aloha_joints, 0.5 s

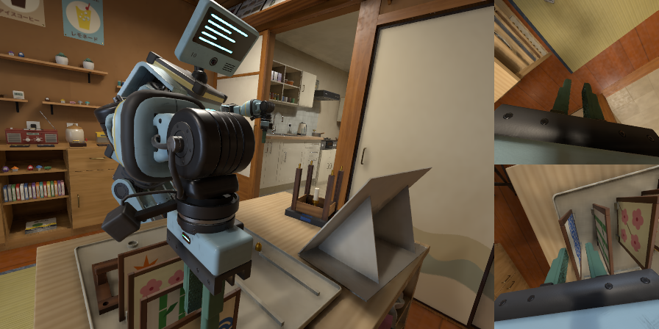R joints 81 68 -37 41 67 -93 -85, 434 -746 123, 0 0 -100, -78 63 0, 30. L joints 116 86 -79 121 95 -99 35, 380 434 239, 0 0 -100, -1 100 0, 20. Torso joints 402. Base. Camera 511 -973 360, -15 97 -19, 98 17 9
[2.026, 1.509, -1.378, 2.111, 1.659, -1.723, 0.617, 0.18, 1.414, 1.183, -0.639, 0.717, 1.167, -1.618, -1.478, 0.27, 0.402, 0.000, 0.000, 0.000]

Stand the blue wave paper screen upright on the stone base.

[2.026, 1.509, -1.378, 2.111, 1.659, -1.723, 0.616, 0.18, 1.409, 1.182, -0.638, 0.718, 1.169, -1.614, -1.477, 0.03, 0.402, 0.000, 0.000, 0.000]
